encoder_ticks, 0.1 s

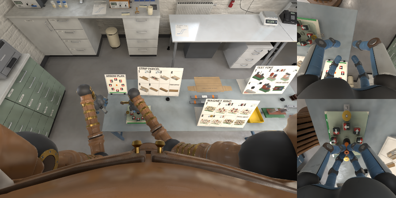R joints -75 12 43 84 -9 -94 77, 487 95 126, 0 -1 -100, 71 -70 1, 10, tips 0 -15 178, 16 0 179, 1 15 178, -14 0 179. L joints 5 -6 14 113 2 -107 -57, 465 383 208, 0 0 -100, -78 62 0, 60, tips 0 40 179, 40 0 179, 0 -40 179, -40 0 179. Torso joints 742. Base. Head 0 63. Camera 98 2 1106, 45 0 -89, 0 -100 0
1193,2184,2536,3009,1950,983,2924,10,0,-15,178,16,0,179,1,15,178,-14,0,179,2101,1985,2213,3328,2067,832,1401,60,0,40,179,40,0,179,0,-40,179,-40,0,179,742,0,0,2048,2047,2765

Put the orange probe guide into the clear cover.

1193,2183,2535,3001,1950,992,2925,0,1,-4,171,-1,0,169,1,-1,169,4,-1,169,2101,1985,2213,3328,2067,832,1401,60,0,39,179,40,0,179,0,-40,179,-40,0,179,742,0,0,2048,2047,2765
